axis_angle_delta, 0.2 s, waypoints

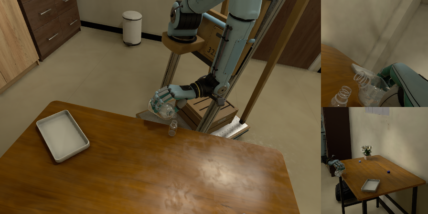R 563 260 65, 67 -7 -74, 71 -26 66, 48, tips 15 14 124, 21 76 125, 4 78 125, -13 81 122, -28 77 109. Camera 880 635 576, -45 -55 -71, -83 55 10

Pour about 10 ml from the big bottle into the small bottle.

position: 0.0 -0.1 -0.4; rotation: -1.00 0.02 0.00 1.8; gripper: 3.4; thumb: 0.2 3.1 -0.7; index: 0.0 -1.7 -0.3; middle: 0.0 -1.0 -0.2; ring: 0.0 -0.3 0.0; little: 0.0 -0.2 0.0
